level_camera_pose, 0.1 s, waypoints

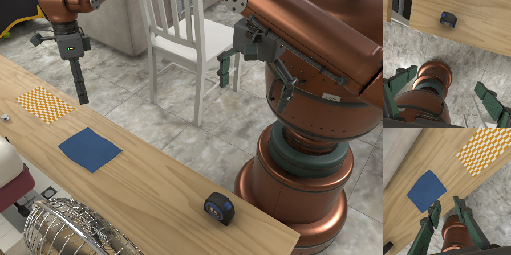R -325 598 745, 2 98 -19, -38 18 91, 35. L 133 483 584, 0 100 0, -80 0 61, 138. Camera 1466, -1 71 71, 100 1 0
R419650436502598481462518591035 L533621396500600500420500561138

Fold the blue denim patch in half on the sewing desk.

R428655419507599489444513582036
